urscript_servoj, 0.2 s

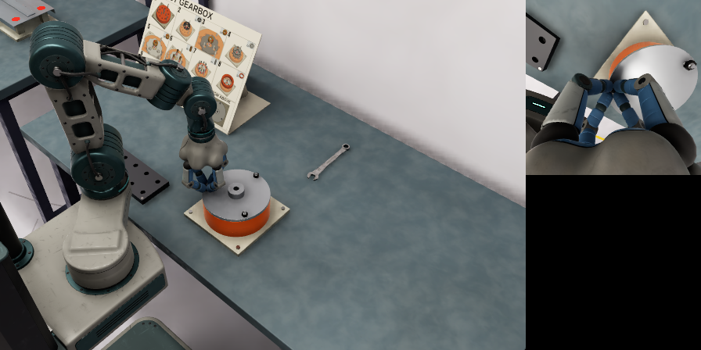R joints -46 80 -12 140 0 52 61, 367 -9 957, 0 0 -100, -9 -100 0, 8, tips 0 -14 156, 13 0 156, 0 13 156, -14 0 155. Torso joints 590. Base. Camera -242 -740 1966, 52 46 -72, 67 -74 0
servoj([-0.7996, 1.3935, -0.2062, 2.4381, -0.0034, 0.9067, 1.0711])
rq_move(243)
set_thumb([0.000, -0.014, 0.156])
set_index([0.013, 0.000, 0.156])
set_middle([0.000, 0.013, 0.156])
set_ring([-0.014, 0.000, 0.155])
set_torso([0.590])
set_base([0.000, 0.000, 0.0000])

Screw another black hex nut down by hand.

servoj([-0.7693, 1.3609, -0.2251, 2.4554, -0.0055, 0.9097, 0.5778])
rq_move(244)
set_thumb([0.000, -0.015, 0.156])
set_index([0.013, 0.000, 0.155])
set_middle([0.000, 0.012, 0.155])
set_base([0.000, 0.000, -0.0002])
